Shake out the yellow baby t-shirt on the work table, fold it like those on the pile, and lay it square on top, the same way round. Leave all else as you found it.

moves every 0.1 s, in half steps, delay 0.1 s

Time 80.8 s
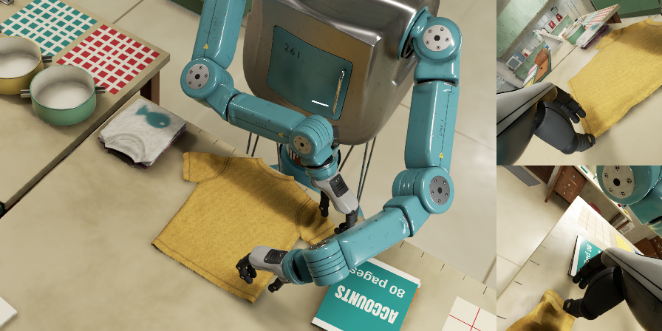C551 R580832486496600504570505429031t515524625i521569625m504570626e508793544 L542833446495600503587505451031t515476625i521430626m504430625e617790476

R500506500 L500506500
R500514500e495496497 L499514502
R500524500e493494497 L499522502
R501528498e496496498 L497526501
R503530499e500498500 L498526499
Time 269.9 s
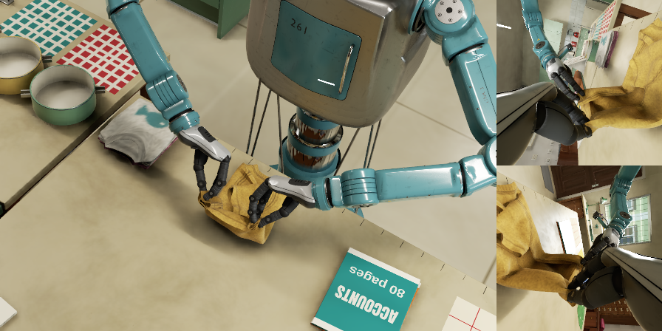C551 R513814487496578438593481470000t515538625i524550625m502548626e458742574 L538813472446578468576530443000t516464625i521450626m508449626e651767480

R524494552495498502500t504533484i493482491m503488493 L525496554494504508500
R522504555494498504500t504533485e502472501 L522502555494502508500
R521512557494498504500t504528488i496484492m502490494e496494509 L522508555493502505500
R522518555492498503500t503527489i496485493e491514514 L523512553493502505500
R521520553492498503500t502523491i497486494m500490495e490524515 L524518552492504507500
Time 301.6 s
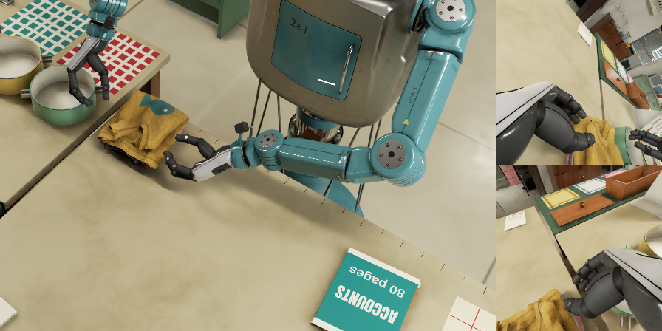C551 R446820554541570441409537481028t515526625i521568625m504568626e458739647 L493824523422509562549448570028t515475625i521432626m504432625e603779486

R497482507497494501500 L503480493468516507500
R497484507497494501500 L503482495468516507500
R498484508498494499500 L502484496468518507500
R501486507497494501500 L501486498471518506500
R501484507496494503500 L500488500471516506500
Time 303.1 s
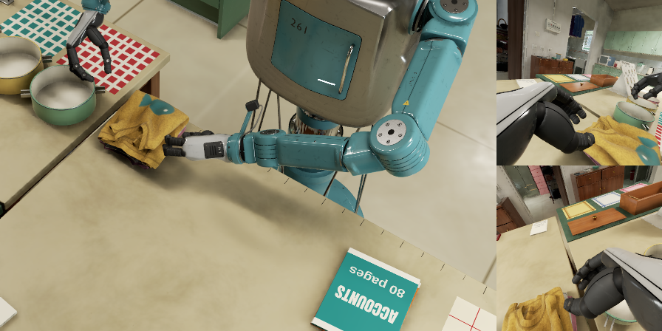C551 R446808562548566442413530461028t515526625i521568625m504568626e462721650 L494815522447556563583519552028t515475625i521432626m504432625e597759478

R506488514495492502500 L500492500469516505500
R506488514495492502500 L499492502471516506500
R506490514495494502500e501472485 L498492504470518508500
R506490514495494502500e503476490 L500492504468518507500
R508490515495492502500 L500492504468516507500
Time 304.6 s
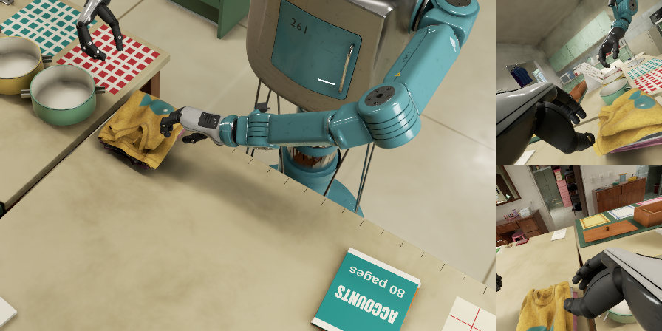C551 R452801573553561442419518444028t515526625i521568625m504568626e465708647 L494812522455586526586549487028t515475625i521432626m504432625e588741479

hold
hold
Rt515506500i500511501m500505501
Rt539524492i502536498m500521505
Rt549543477i504556486m500550499
Rt535556462i505559473m500573479
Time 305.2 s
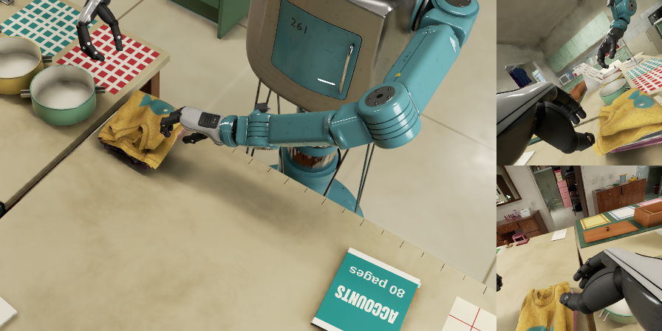C551 R452801573553561442419518444032t533533624i522583627m504576628e465709647 L494812522455586526586549486028t515475625i521432626m504432625e588742479

Rt502557456i503534479m501559473
Rt490537471i501515487
Rt491517486i500505494m500511489
Rt494505497i500506494
R500500500501498503500t495502500
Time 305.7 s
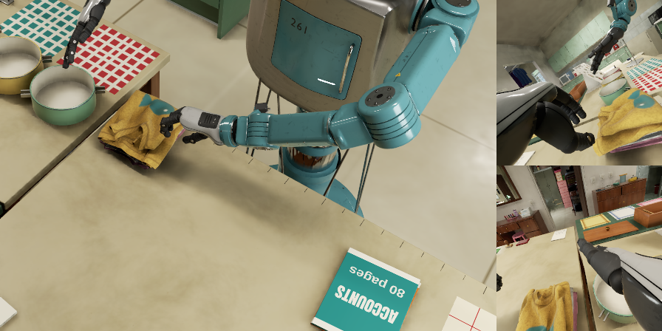C551 R452801573553561442419518444030t561601575i526640601m504652604e465709647 L494812522455586526586549486028t515475625i521432626m504432625e588742479

R505506494500496513500t496502500
R512510488501494525500
R519514485501492530500
R519516483500492531500
R520518481500492531500
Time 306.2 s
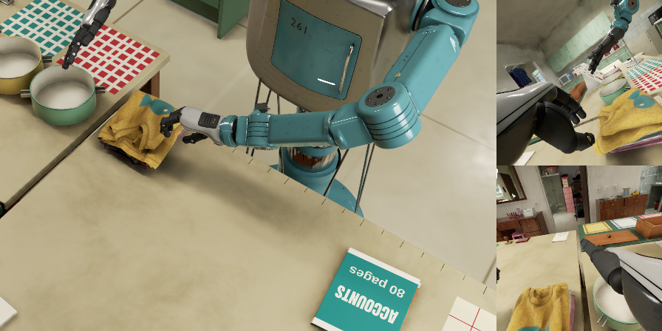C551 R453802571547568444419508442030t556604574i526644597m504654602e467713653 L494812522455586526586549486028t515475625i521432626m504432625e589742479

R520520481502490532500
R519524483502490532500
R519526485502492532500
R519528485502492532500
R519528483502492532500
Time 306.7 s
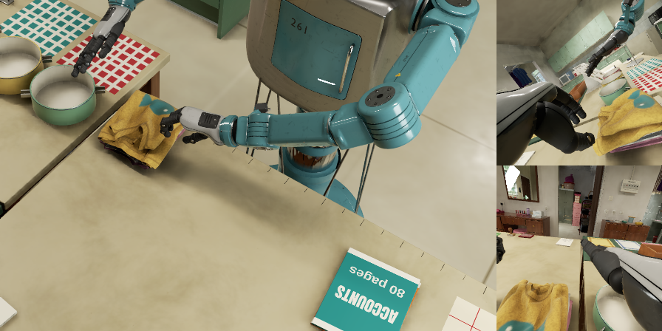C551 R459809566529580447425484435030t556604574i526644597m504654602e465722655 L494812522455586526586549487028t515475625i521432626m504432625e589742479

R519528483502492532500
R519528485501492534500
R519532483501492534500
R522538477502490532500
R526542475503490530500
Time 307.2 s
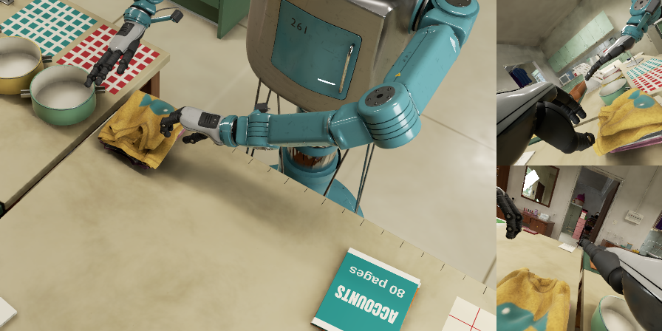C551 R462816562510586450436466431030t556604574i526644597m504654602e461732650 L494812522455586526586549486028t515475625i521432626m504432625e588742479

R525544476500492531500
R522546477500492531500
R519548478502492532500
R514548485501492530500
R511548492500492527500
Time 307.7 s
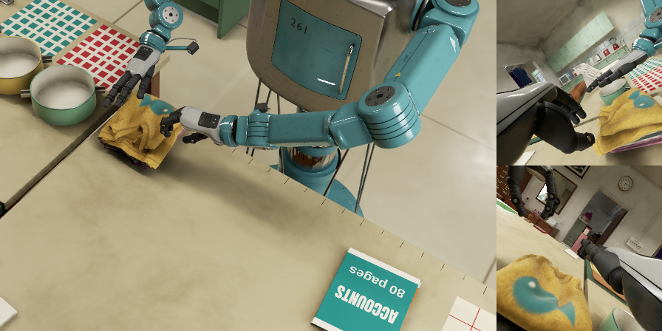C551 R468827556489586450454451426030t556604574i526644597m504654602e459752646 L494812522455586526586549486028t515475625i521432626m504432625e588742479

R504550497501496516500
R500550500
R500538500
R500524500
R500516500
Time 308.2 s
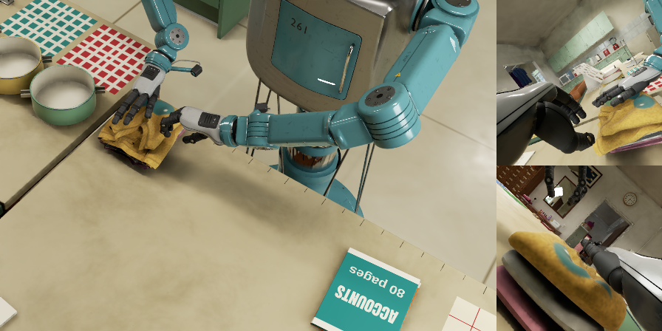C551 R469841554478584450465446424030t556604574i526644597m504654602e461764642 L494812522455586526586549486028t515475625i521432626m504432625e588742479

R499516502
R499518502
R496520503
R496520503
R496520503
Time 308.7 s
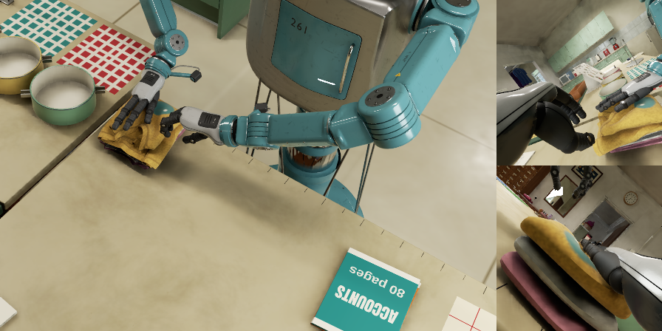C551 R469845555478584450465446424030t556604574i526644597m504654602e462767642 L494812522455586526586549486028t515475625i521432626m504432625e588742479

R495518506
R494516508
R495512506
R495510506
hold
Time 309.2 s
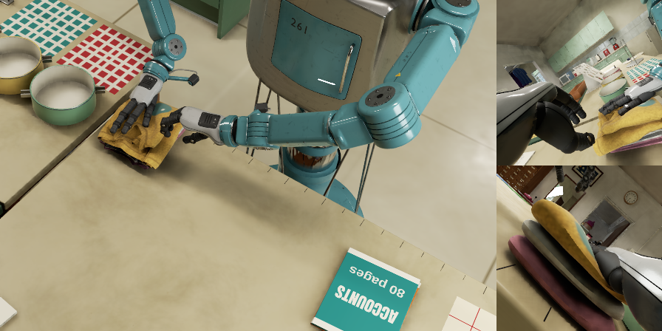C551 R467849556478584450465446424030t556604574i526644597m504654602e463769641 L494812522455586526586549486028t515475625i521432626m504432625e589742479

hold
hold
hold
Rt500499500
hold
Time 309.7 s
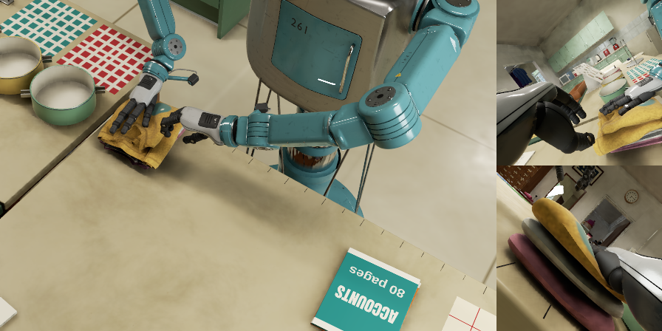C551 R467850556478584451464446423030t556604574i526644597m504654602e463769641 L494812522455586526586549487028t515475625i521432626m504432625e589742479

Rt499500500
Rt500500501
hold
R501498503
R499490502
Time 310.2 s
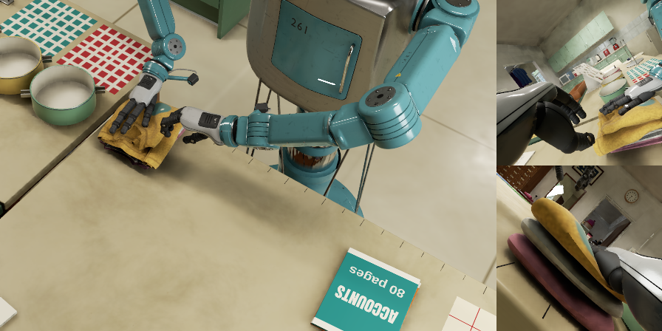C551 R467850556478584451464446423030t556604574i526644597m504654602e463769641 L494812522455586526586549486028t515475625i521432626m504432625e588742479

R497480501
R498472499
R500470500
R500472500
R503472499
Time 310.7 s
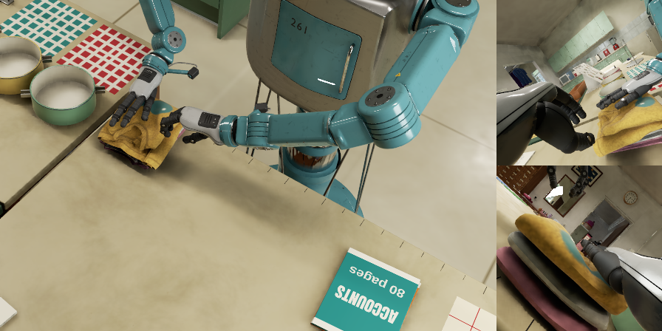C551 R467844557478584451465446424030t556604575i526644597m504654602e462765643 L494812522455586526586549486028t515475625i521432626m504432625e588742479

R505472498
R509474495
R512476494
R515476492
R516476490
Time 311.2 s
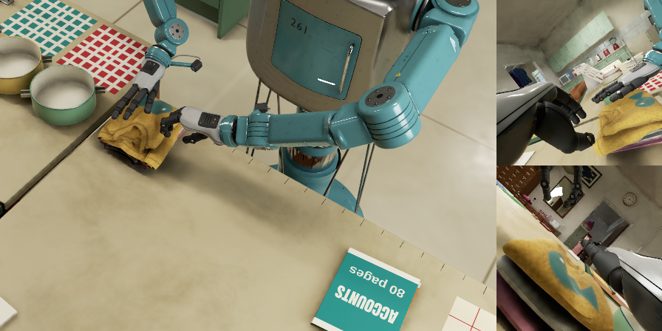C551 R469837556478584450465446424030t556604575i526644597m504654602e461761644 L494812522455586526586549486028t515475625i521432626m504432625e589742479

R516480490
R512488493
R507494495
hold
hold
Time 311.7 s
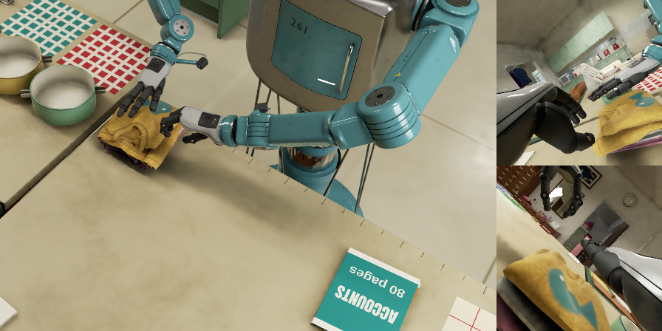C551 R472833554478584451465446424030t556604575i526644597m504654602e461760644 L494812522455586526586549486028t515475625i521432626m504432625e589742479

hold
L502510496497502501500t500494500i500506500m500505500
L503522495494506499500
L504534491491512500500t500494500i500506500m500505500
L503540490489514499500t500495500i500506500m500505500
L503544490489514499500t500495500i500506500m500505500
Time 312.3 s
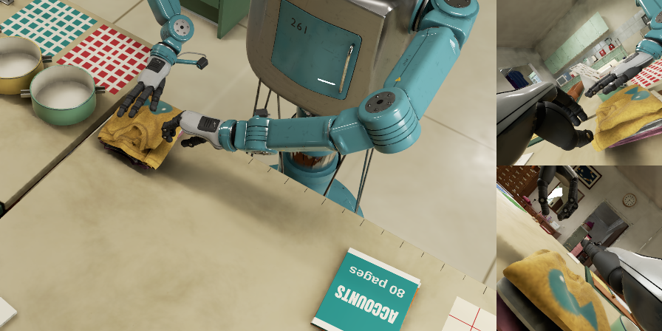C551 R472833554478584450465446424030t556604575i526644597m504654602e461760644 L495816522457587525585548481017t515469625i521438626m504437625e590747479

L501544494488514501500t500495500i500506500m500505500
L502546492487514500500t500495500i500506500m500505500
L501544489487512498500t500495500i500506500m500505500
L499542493491510500500t500495500m500506500
L495542497493508501500i500503499m500503500
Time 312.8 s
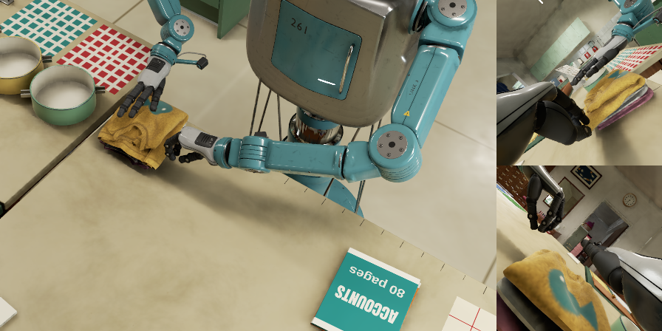C551 R472833554478584450465446424030t556604575i526644597m504654602e461760644 L495828519460589521582545465001t515462625i521447626m504444626e599772483

L494542499t500495498i500505498m500502499
L492538503500502500500t500495498m500502499
L494532504m500501499
L496522505i499503499
L494510504
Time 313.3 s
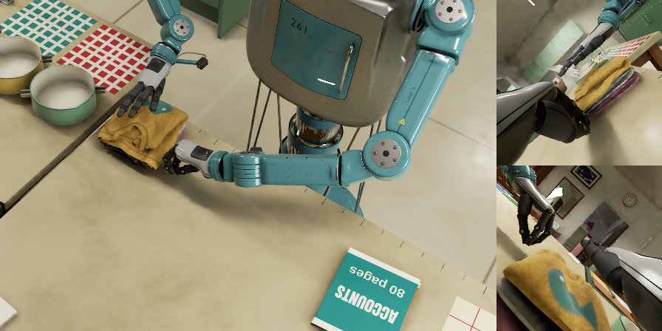C551 R472833554478584450465446424030t556604575i526644597m504654602e461760644 L494838519461590520581544460000t515459624i522449626m504449625e599783491

L492502503
L491500505
L488502506
L488502506
L488502506
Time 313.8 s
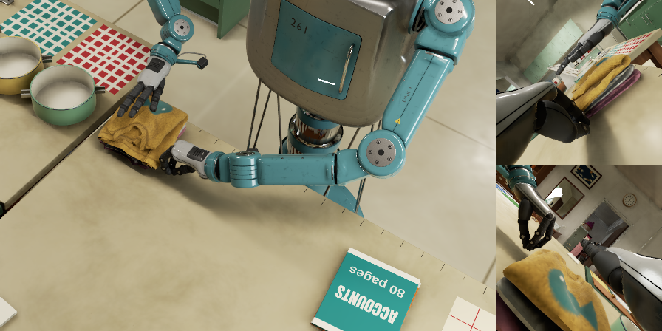C551 R472833554478584450465446424030t556604575i526644597m504654602e461760644 L492839520461590520581544460000t515459624i521449626m504449624e596785493

L488500507
L488500507
L488498507i500506498
L488498507
L488498507
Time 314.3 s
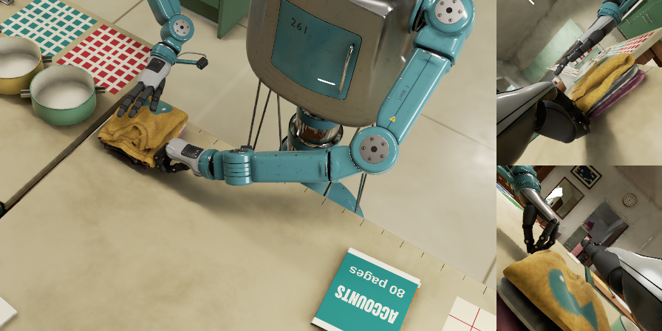C551 R472833554478584450465446424030t556604575i526644597m504654602e461760644 L489839522461590520581544460000t515459624i521449626m504449624e593785495

L490500506
L493500505
L494500504
hold
hold
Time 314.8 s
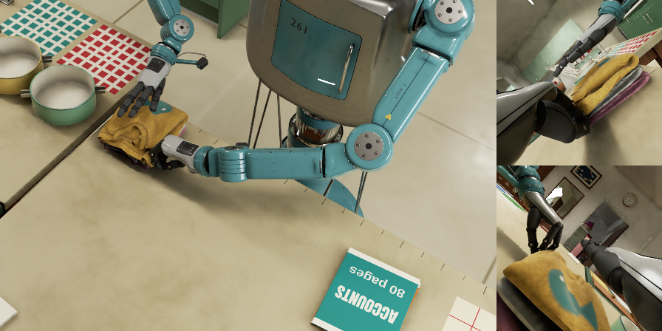C551 R472833554478584450465446424030t556604575i526644597m504654602e461760644 L486839523461590520581544460000t515459624i522450625m504449624e591785497

hold
R509504495 L499500502
R518508491 L496500503
R522512486e501524485
R526514484 L497500501
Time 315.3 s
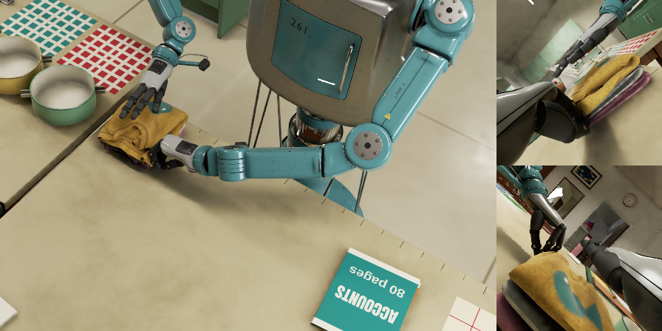C551 R474834553478584450465446424030t556604575i526644597m504654602e461762643 L486839524461590520581544460000t515459624i522450625m504449624e590785497

R523516485 L497500501
R520518490
R512520493 L497500501
R507522495 L497500501
R504522495
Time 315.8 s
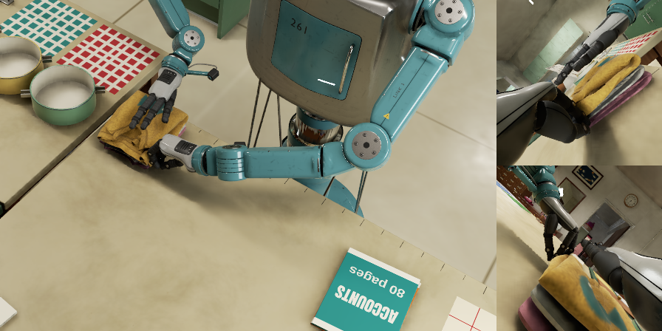C551 R479838550478584450465446424030t556604575i526644597m504654602e462769640 L485839524461590520581544460000t515459624i522450625m504449624e590785498

R503524499 L499500502
R503526499
R501528498
R500530500 L497500501
R499530502
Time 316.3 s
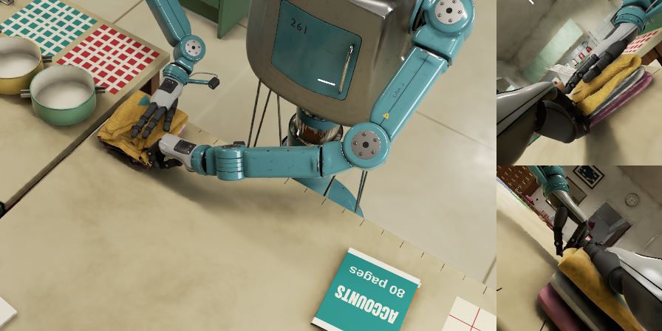C551 R480845549478584450465446424030t556604575i526644597m504654602e464774638 L485839524461590520581544460000t515459624i522450625m504449624e590785498

R499524502
R500518500t501500499
R500512500
Rt501500500
hold
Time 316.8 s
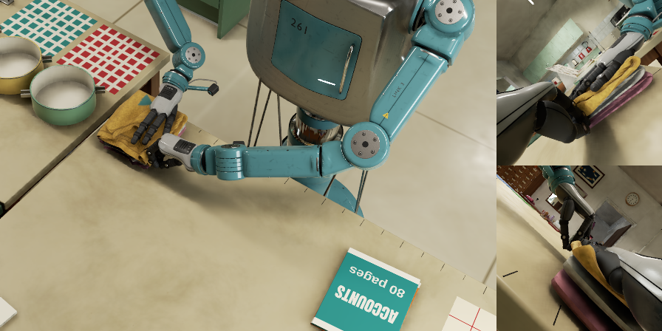C551 R480849549478584450465446424030t555604574i526644597m504654602e465777637 L485839524461590520581544460000t515459624i522450625m504449624e589785498

hold
Rt501499501
Rt499500501
R497502501 L502500496
R499492502t501499501 L511500492
R499480502 L519500489e519494480
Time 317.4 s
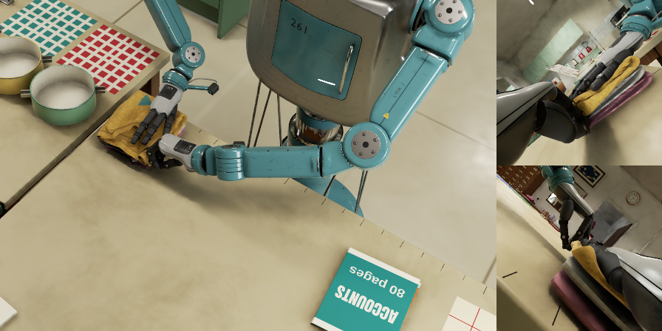C551 R480849549479584451464446424030t556604574i526644597m504654602e465776637 L485839524461590520581544460000t515459624i522450625m504449624e590785498

R497464501 L528496487e526492475
R497454501 L534492485e531490473
R496454503t498501500 L534486485
R493456505 L531478486
R488456510 L526470488i499502499
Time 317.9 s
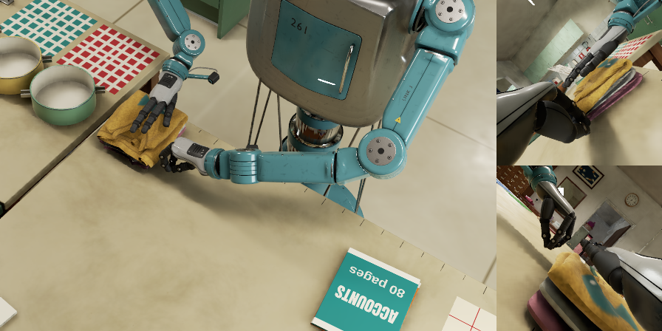C551 R479840550478584451465446424031t557603575i526644597m504654602e463771639 L492837521461590520581544460000t515459624i522450625m504449624e596782492

R484458514 L520462490
R481462520 L520460492
R481464522t501500500 L519462494
R482464523500498500500 L518466495502498501500
R484466523503496499500t499500500 L515468496504496500500e509458473
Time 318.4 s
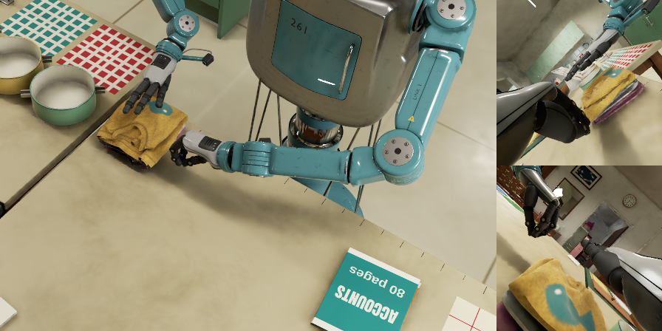C551 R475829554478584450465446424031t556604575i526644597m504654602e460759644 L498827518461590520581544461000t515459624i521449626m504449624e602774483

R483468525503494499500t497501500 L512468497505494498500e504452473
R481468526503494499500t499500500 L512468497505494498500e502450477
R484470528503494499500t499501500 L513466500507494499500e507456481
R485470531504496500500t501500500 L513466500507494499500e515478487
R486472533505496498500 L513468502507492499500e526504493
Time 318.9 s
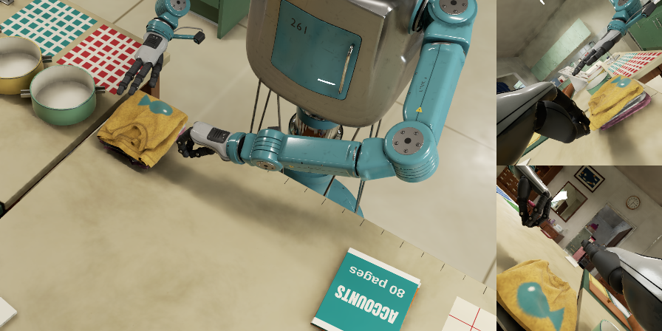C551 R471820561481585452468448421030t555604575i526644597m504654602e459743648 L502819517460589522583545467000t515459624i521449626m504449624e604762477

R487472536504494497500 L511468501507492499500e530518499
R486474538504494497500 L509470500505492498500e526520501
R483474539503494499500t501500500 L505472503505494498500
R483476540503494499500 L505474503507492499500
R483480539503496499500t501500500 L505474503506492501500
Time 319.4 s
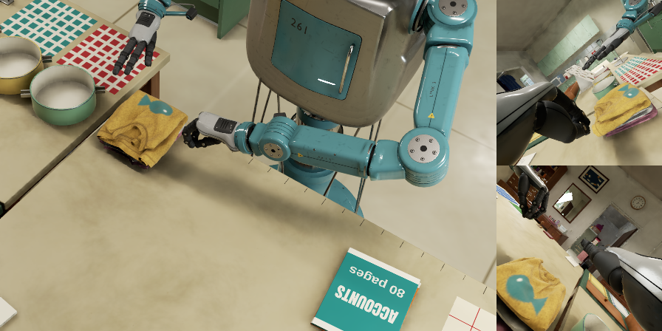C551 R467813571485587454472451417030t556604575i526644597m504654602e462726651 L504810518460588524585546475000t515459624i521449626m504449624e610765476

R487488531503496499500t497501500 L504480502
R492494521503498499500 L501486503503498499500
R495498511t501500500
Rt501500500
hold
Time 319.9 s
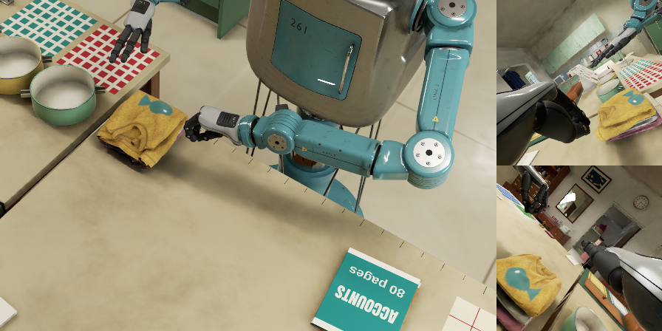C551 R464811577486588455473453416030t556604575i526644597m504654602e465717652 L505807518459588525586546480000t515459624i521449626m504449624e613767477

hold
hold
Rt501500500
R499498497
Rt501500500
Rt499500500
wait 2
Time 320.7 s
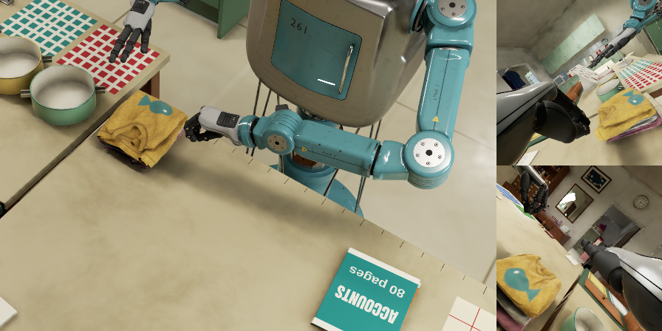C551 R464810577486588455473453416030t556604574i526644597m504654602e465717652 L505807518459588525586546480000t515459624i521449626m504449624e613767477

R501496503 L510494503500498500500t501499500i500501500m500498501
R501490507 L521488503498496499500t500517504i501482504m500480505
R499486511 L529484505497494501500t500542502i501459502m500461504
R498482513 L533480505497492501500t500549498i500455499m500452499
R500480513 L535478506496492498500t501536495i499468496
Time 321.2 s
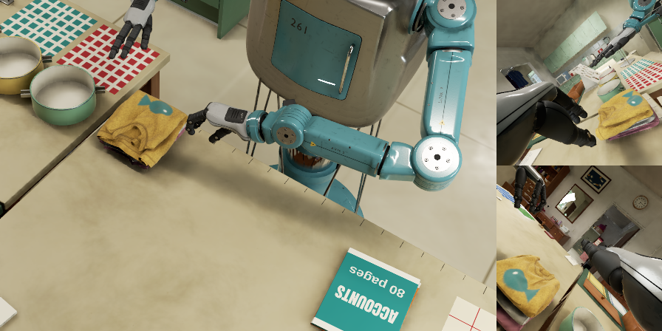C551 R464808579486588455473453416030t555604574i526644597m504654602e466715652 L509804519458588523587546482050t514486628i522421629m504420629e617770477

R500480513 L535476506496492498500i499481495m500482496
R500480513 L535476506496492500500
R500480513 L536476504496492500500
R502480514e518474504 L536476504498494499500
R501480516 L535478506498494499500
